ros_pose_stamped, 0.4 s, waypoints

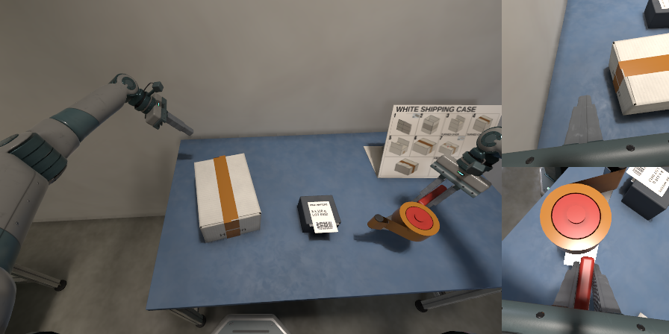R 503 -554 907, -16 34 -93, 86 51 4, 22. L 793 237 968, 14 -60 -79, -97 -22 0, 0. Base. Head 0 50. Camera 133 -2 1546, 64 0 -77, 0 -100 0
right_pose: {position: {x: 0.5032, y: -0.5536, z: 0.9070}, orientation: {x: -0.484, y: -0.854, z: -0.109, w: 0.155}}
right_gripper: {position: 0.0219}
left_pose: {position: {x: 0.7932, y: 0.2374, z: 0.9684}, orientation: {x: 0.740, y: -0.589, z: 0.254, w: 0.203}}
left_gripper: {position: 0.0000}
base: {forward: 0.0000, left: 0.0000, turn_left: 0.000}
head: {pan: -0.001, tilt: 0.874}

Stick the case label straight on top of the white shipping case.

right_pose: {position: {x: 0.4958, y: -0.5766, z: 0.8505}, orientation: {x: -0.604, y: -0.774, z: -0.121, w: 0.148}}
right_gripper: {position: 0.0000}
left_pose: {position: {x: 0.7934, y: 0.2379, z: 0.9680}, orientation: {x: 0.740, y: -0.589, z: 0.253, w: 0.203}}
left_gripper: {position: 0.0001}
base: {forward: 0.0000, left: 0.0002, turn_left: 0.000}
